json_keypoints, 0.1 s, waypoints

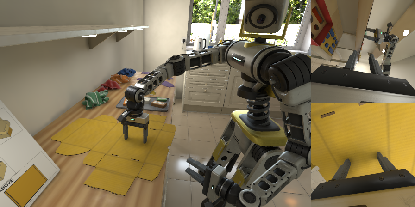R 518 48 15, 0 0 -100, 95 -31 0, 79. L 305 211 7, 69 -73 0, 0 0 100, 36. Base. Camera 448 740 487, -2 -92 -40, -100 1 2
{"right": {"points": [517.9, 47.3, 135.1, 471.0, 62.9, 15.0, 565.2, 32.4, 15.1]}, "left": {"points": [222.0, 298.1, 6.8, 304.6, 211.1, 35.0, 304.7, 211.1, -21.0]}, "base": [0.0, 0.0, 0.000]}

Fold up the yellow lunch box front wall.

{"right": {"points": [510.7, 48.9, 131.0, 463.1, 64.1, 11.0, 558.4, 34.6, 11.0]}, "left": {"points": [222.0, 298.0, 7.7, 304.5, 210.7, 35.4, 304.5, 211.0, -20.6]}, "base": [-0.1, 0.0, 0.000]}
